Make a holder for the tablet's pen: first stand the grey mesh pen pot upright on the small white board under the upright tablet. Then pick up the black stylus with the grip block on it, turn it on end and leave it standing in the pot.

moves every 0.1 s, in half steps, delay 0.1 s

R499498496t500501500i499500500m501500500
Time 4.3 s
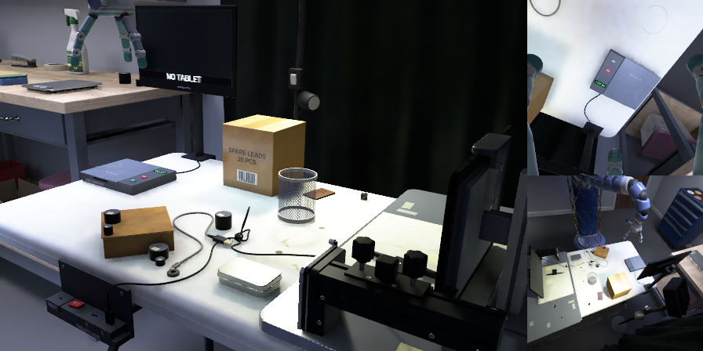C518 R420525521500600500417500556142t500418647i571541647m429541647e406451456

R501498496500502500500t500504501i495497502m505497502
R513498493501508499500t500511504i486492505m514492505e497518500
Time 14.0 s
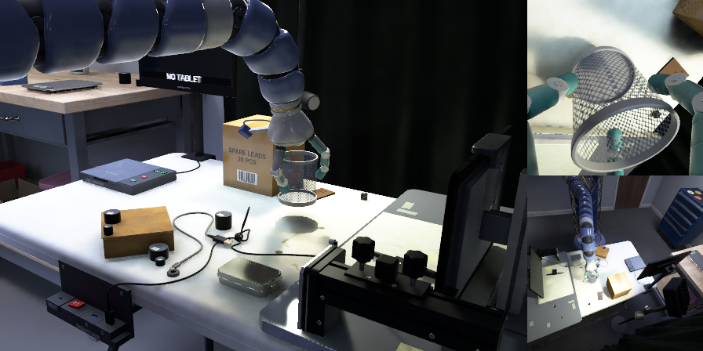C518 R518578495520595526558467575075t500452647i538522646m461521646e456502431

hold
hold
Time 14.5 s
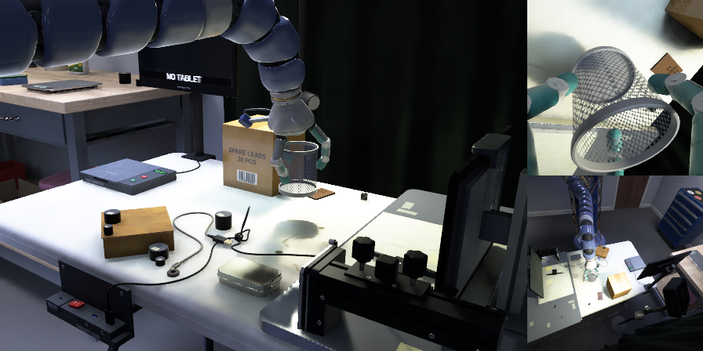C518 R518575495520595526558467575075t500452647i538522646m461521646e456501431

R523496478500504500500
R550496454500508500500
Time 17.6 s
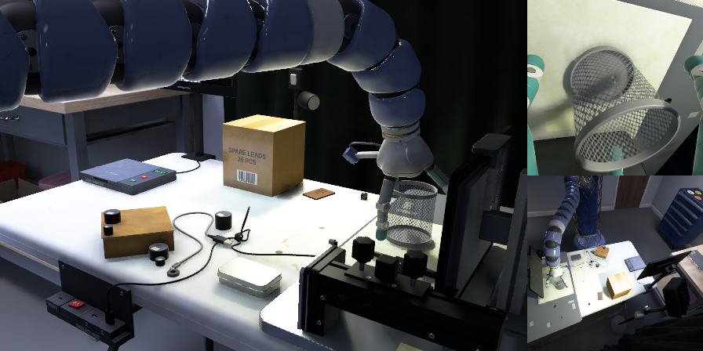C518 R565583454526594520576467557142t500419647i570541647m430540647e491506404

Rt500504500i496498500m504498500
R497484500t500513500i490494500m511494500
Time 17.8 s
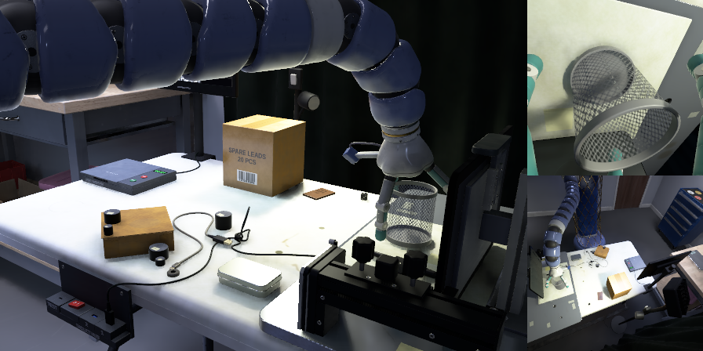C518 R565583454526594520576467557142t500418646i571541647m430540647e491506404

R496466499i490494500
R494432497499500501500t500510500i491495500m509495500
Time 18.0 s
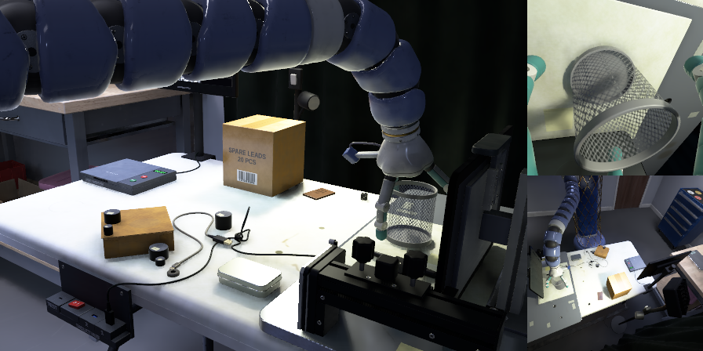C518 R566582454526594520576467557130t500427647i564537647m437536647e491505404

R489402494497498503500t500506500i491495500m509494500
R471400476490492510500t500505500i491494500m510494500
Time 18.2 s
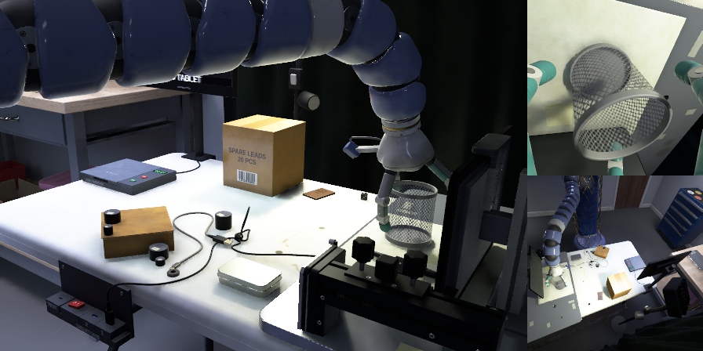C518 R565577454526595520576468557119t500432647i559534647m442534647e490500405

R444418457483486520500t500505500i491494500m510494500
R421456440474480528500t500506500i491495500m510495500e503428494
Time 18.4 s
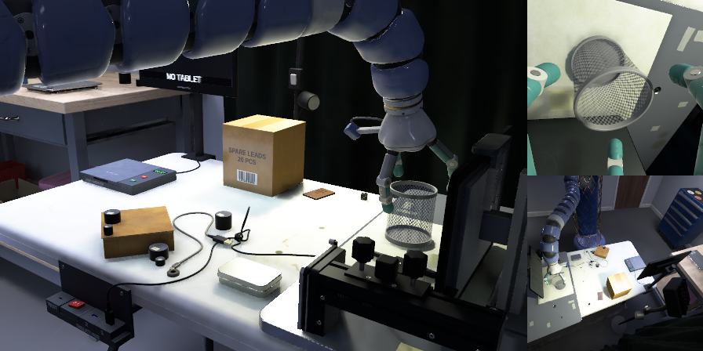C518 R563568452523596518575471559107t500436647i553530647m448530647e489494405

R413484434471478531500t500507500i490495500m510494500e504440496
R417526435471478531500t500508500i490495500m510494499e510472496
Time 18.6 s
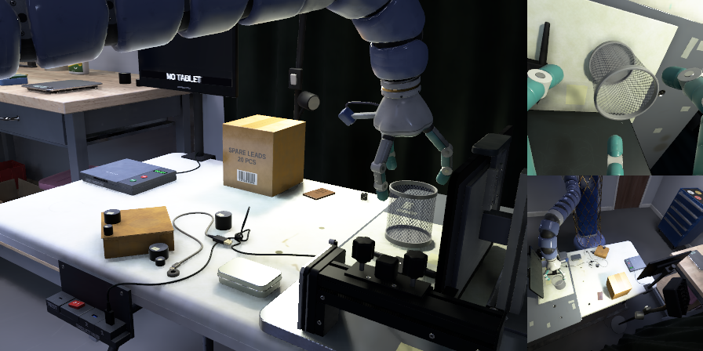C518 R557565447515598513573480565097t500439647i548528647m454527647e489487404

R427566443474480528500t500508500i490494498m510494495e514516497
R451592458480486520500t500509499i490494493m510494490
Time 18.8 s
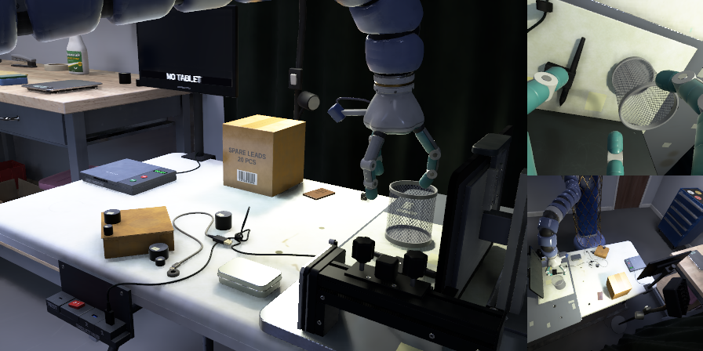C518 R550567442507600506570491571084t500444647i542524647m460523646e489484404

R472602474t500509500i490494489m511494487
R487586490t500510498i490494488m510494491
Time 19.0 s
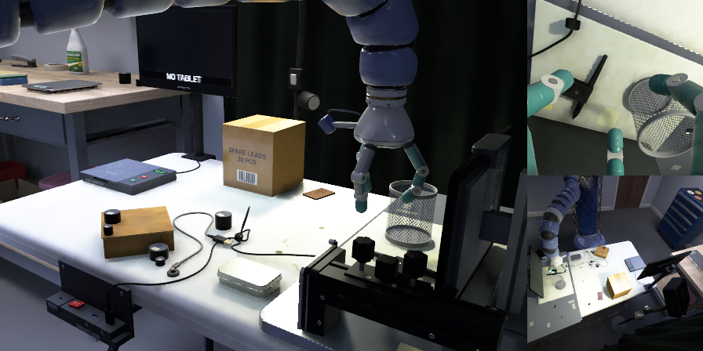C518 R546575439501600501568498574069t500450647i535520643m467519640e490490405

R493562496t500512492i490494492m510494495
R496538496t500512489i491494496m509495499e497562503
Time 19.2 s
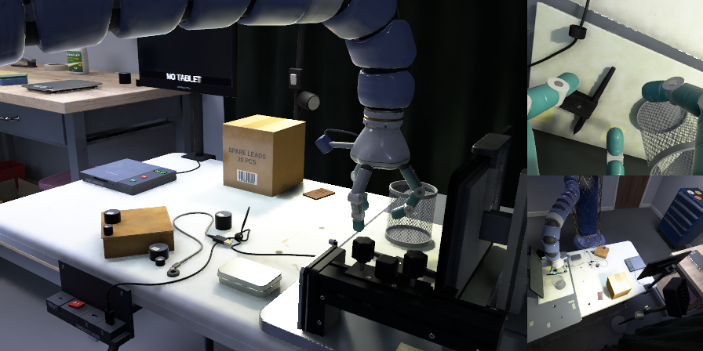C518 R546582439500600500567500574056t500456646i528516635m473515634e491495405

Rt500512488i491495498m505497499e494546503
Rt500510493i495497499m504498499
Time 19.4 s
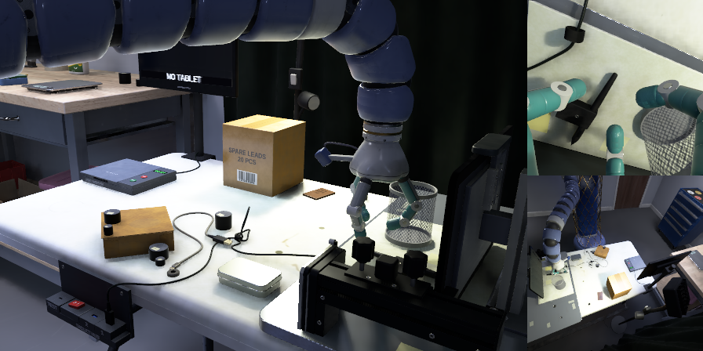C518 R546586438500600499567501574042t500465638i523513633m479512633e490499405

Rt500508497i496498500
Rt500506499m502499500
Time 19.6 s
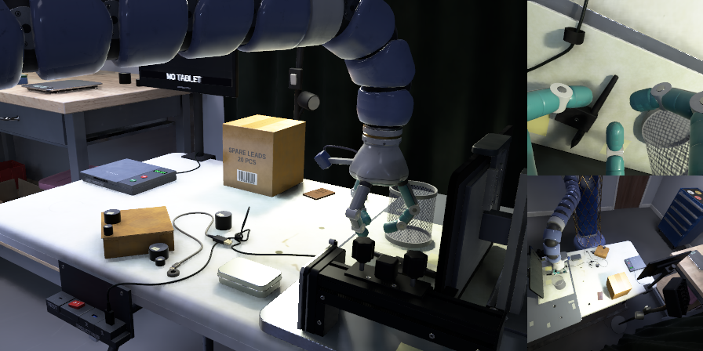C518 R546586438500600500567500574034t500471633i520511632m480511633e490500405

Rt500505500
Rt500504500
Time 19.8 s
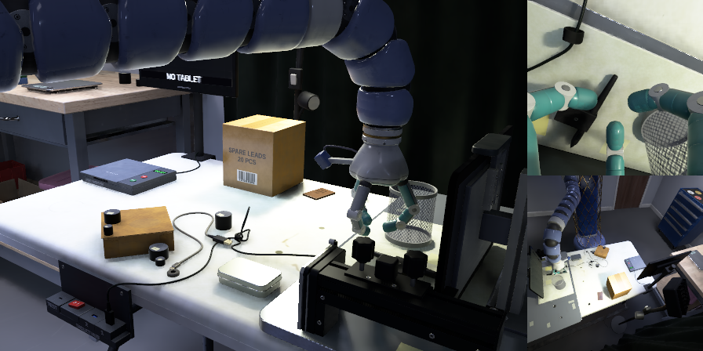C518 R546586438500600500567500574030t500475633i518511633m481511632e490500405

R496500499t500504500
R497506497
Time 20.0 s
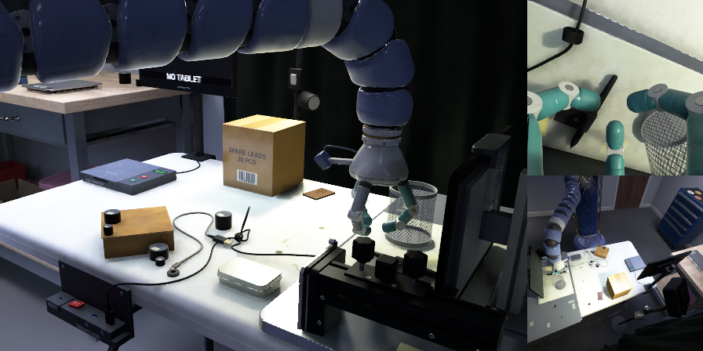C518 R546586438500600500567500574027t500477633i518510633m482511633e490500405

R497514497
R499530496
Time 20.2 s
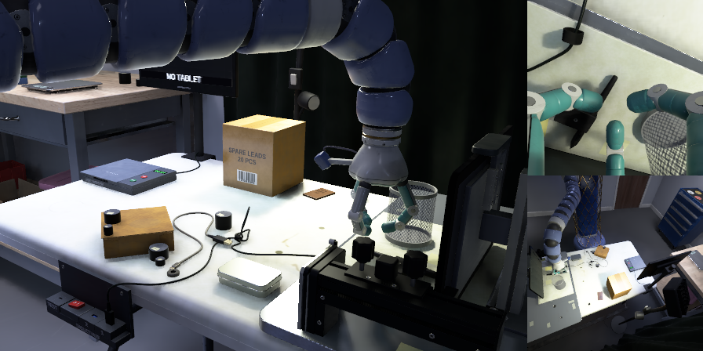C518 R546587438500600500567500574026t500479633i518510633m482511633e490501405

R497542494
R497548494
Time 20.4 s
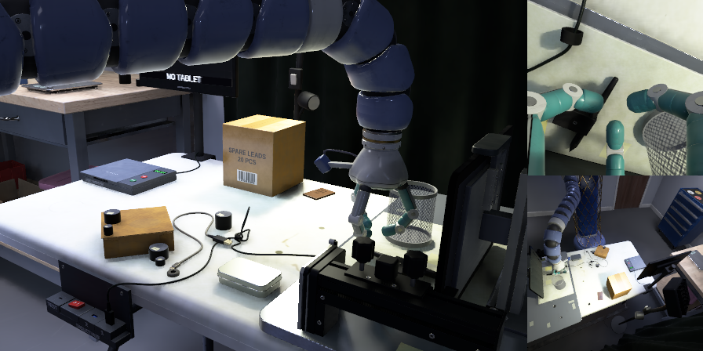C518 R546589438500600499567501574026t500479633i518510633m482511633e490504405

R497542494501500499500
R497530494
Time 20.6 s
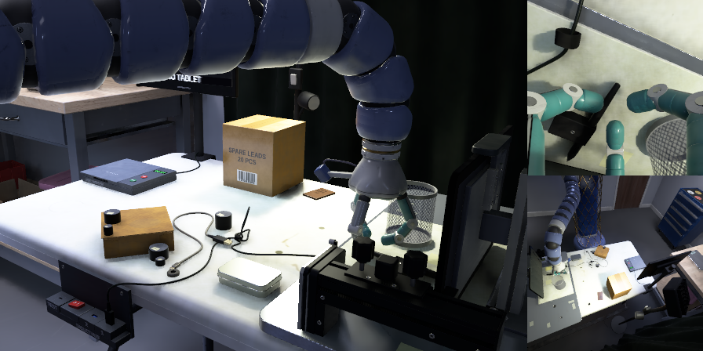C518 R546594437500600499567501574026t500479633i518510633m482511633e490507405

R496520496
hold
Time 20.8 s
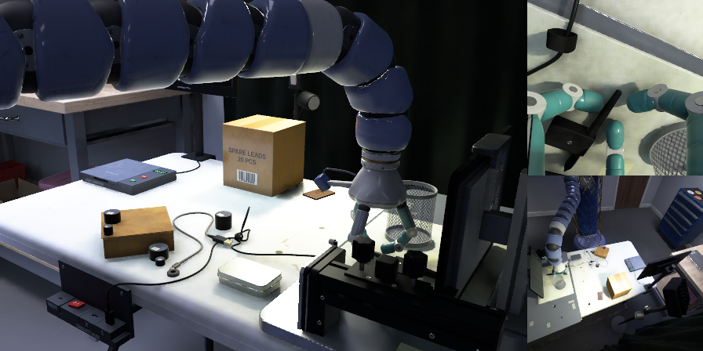C518 R546597437500600500567500574026t500479633i518510633m482511633e490508404

hold
hold
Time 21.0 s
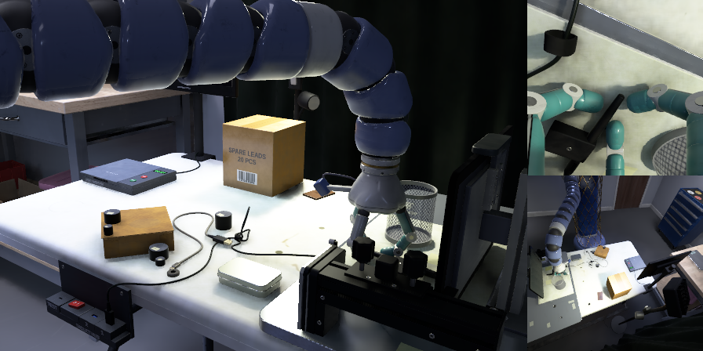C518 R546597437500600500567500574026t500479633i518510632m482510632e490508404

Rt500504500i496497500m504498500
hold
Rt500504500m504498500
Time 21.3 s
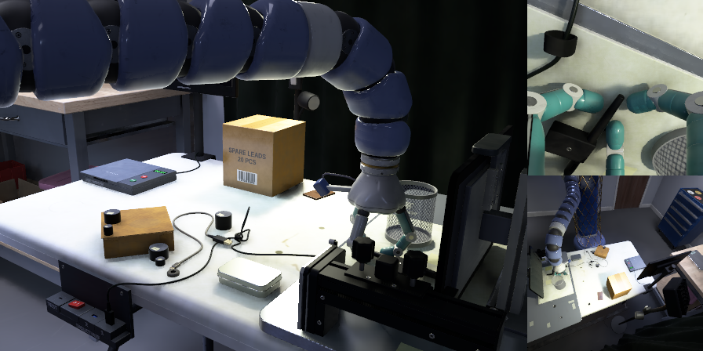C518 R546597437500600500567500574022t500481632i516509632m483510632e490508404

Rt500504500i496498500m504498500
Ri496498500m504498500
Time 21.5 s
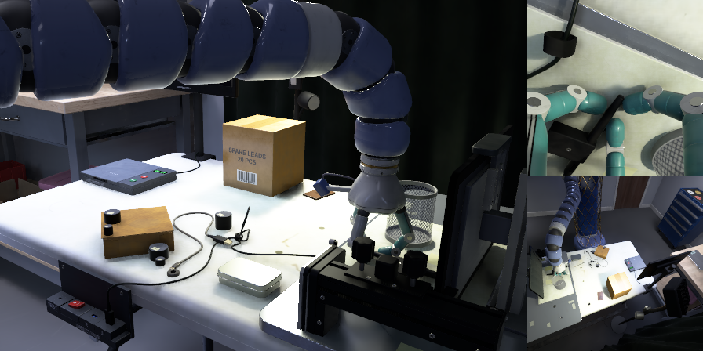C518 R546597437500600500567500574017t500484632i514508632m486508632e490508404

Rt500504500i496498500m504498500
Rt500498500i501500500m504497500
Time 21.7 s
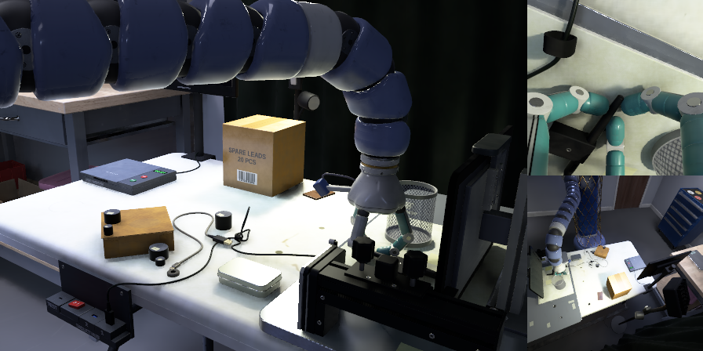C518 R546597437500600500567500574013t500485632i512507632m488508632e490508404

Rm504497500
R499498499m504497500
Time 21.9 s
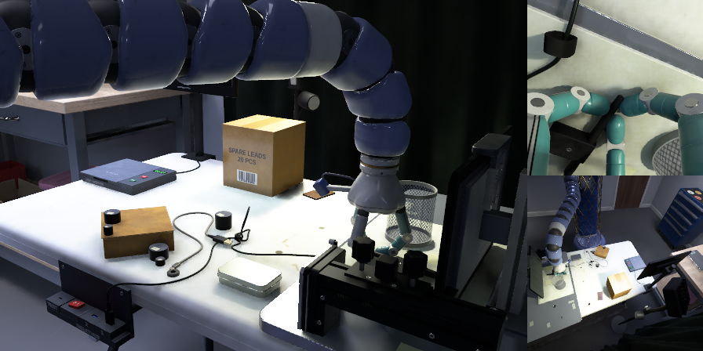C518 R546597437500600500567500574012t500485632i512507632m489507633e490508404

R497494500m504497500
R497486500m504497500
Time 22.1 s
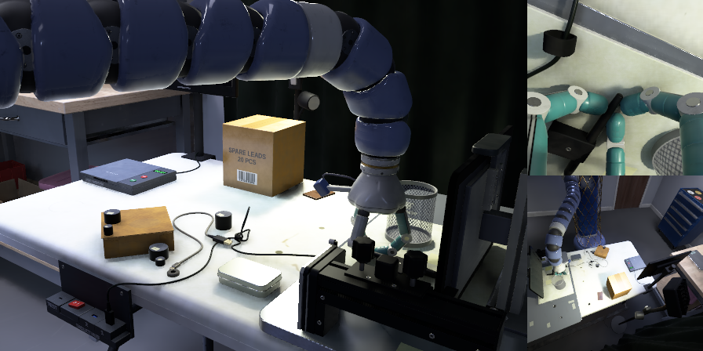C518 R546597437500600500567500574012t500483632i513507632m491506632e490508404

R497472500m504497500
R499458499t500502499i498499499m501499498
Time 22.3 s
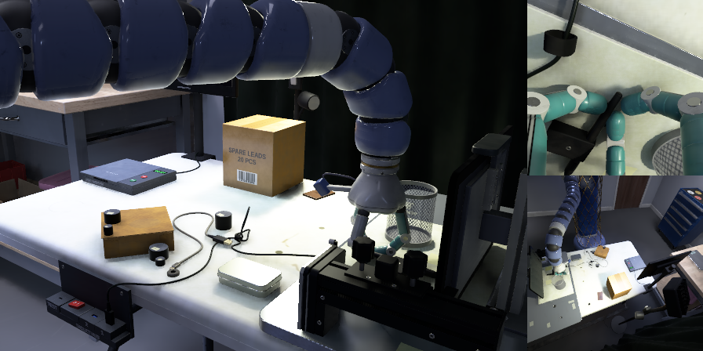C518 R546597437500600500567500574011t500482633i513507632m493505633e490507405

R499446499t500507496i492496495m507495493
R497442497t500512492i486492489m512492487
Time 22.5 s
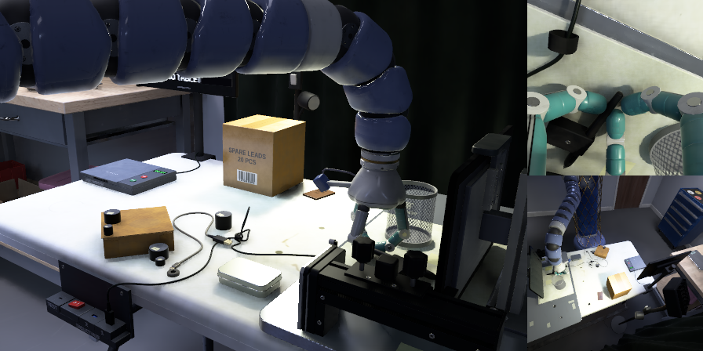C518 R546593437500600500567500574010t500483632i513507632m494504633e490503405

R497450497t500513492i485492488m515490486
R496460499m512491489
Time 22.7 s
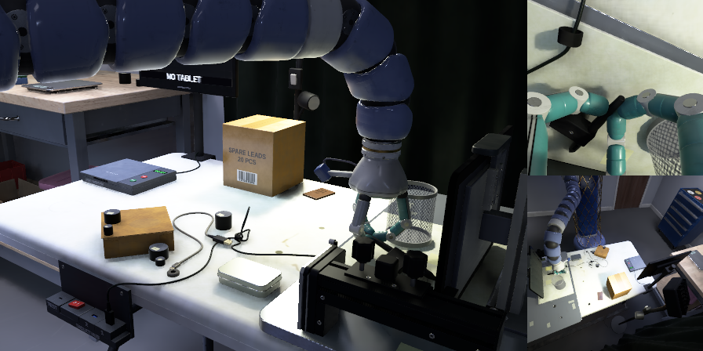C518 R546589437500600500567499574004t500485631i508505629m496504630e489499405

Rt500512493i488493491m513491490e499516499
Re500528500
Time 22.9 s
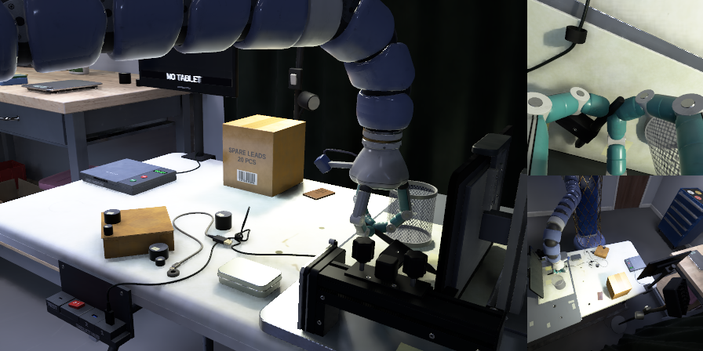C518 R546586437500600500567500574004t500486631i508505629m496504630e489498405

Rm512490489
hold
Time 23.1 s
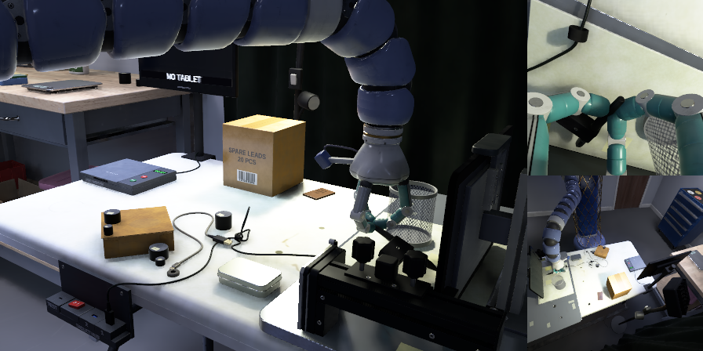C518 R546585437500600500567500574003t500486631i508505630m497504631e489500405

R497500497
hold
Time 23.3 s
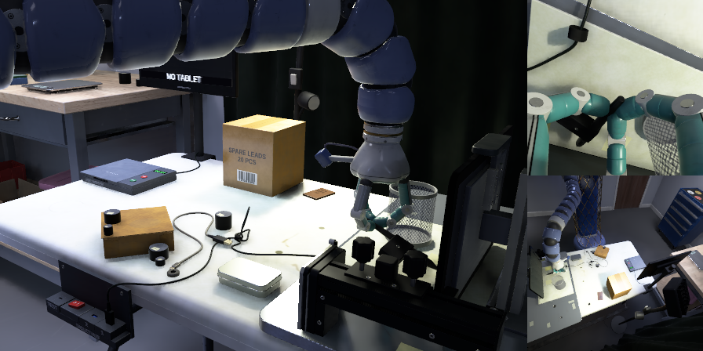C518 R546585437500600500567500574003t500486632i508505630m496504631e489501405

hold
R497490500501504499500
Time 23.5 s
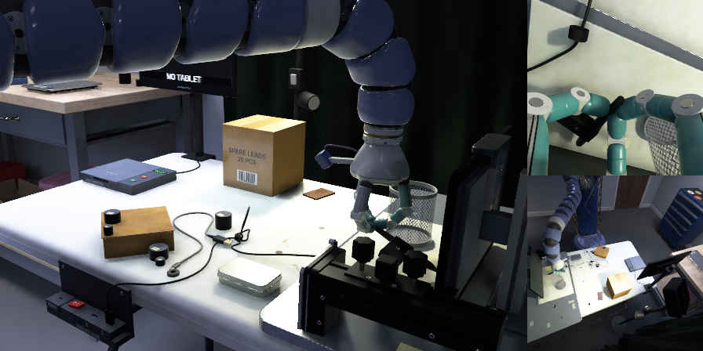C518 R546585437500600500567500574003t500486632i508505630m496504631e489501405

R497486500503508494500
R497476500506514492500
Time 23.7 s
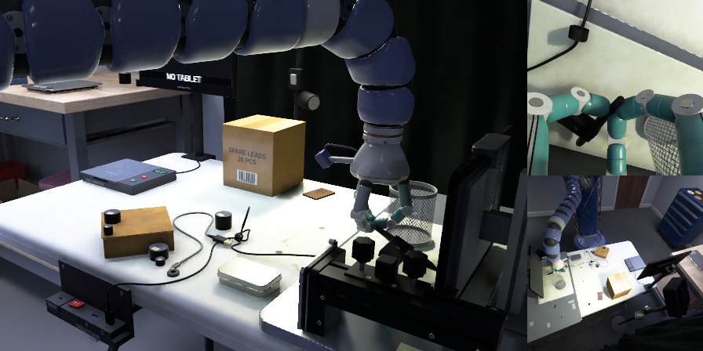C518 R546585437500600500568500573003t500486632i508505630m496504631e488500405

R496466499507520487500e459482507
R496460499507526485500
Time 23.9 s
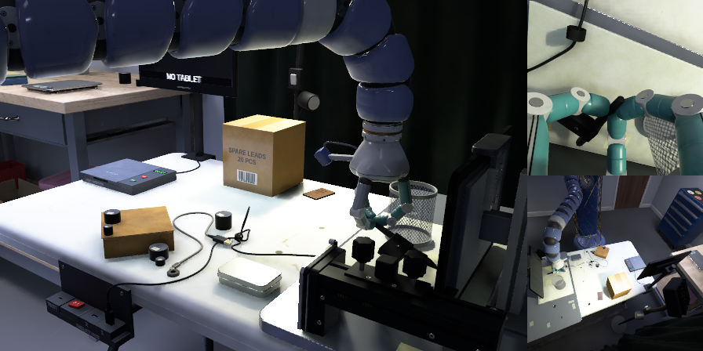C518 R546583437503600502571496571003t500486632i508505630m496504631e485498406

R494456497509532483500t500512491i488493489m512490489
R496450499512536480500
